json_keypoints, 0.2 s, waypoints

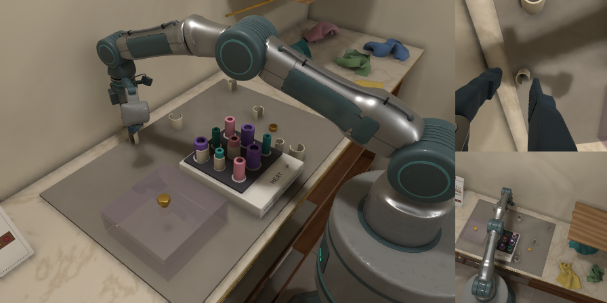R 771 -142 77, -1 0 -100, -70 71 0, 53. Camera 239 601 727, 23 -73 -65, -95 -31 1
{"arm": {"points": [771.5, -141.8, 197.4, 796.3, -167.6, 77.2, 745.3, -115.8, 77.6]}}

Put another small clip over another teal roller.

{"arm": {"points": [771.2, -141.7, 197.1, 796.5, -167.6, 77.1, 745.6, -115.8, 77.2]}}
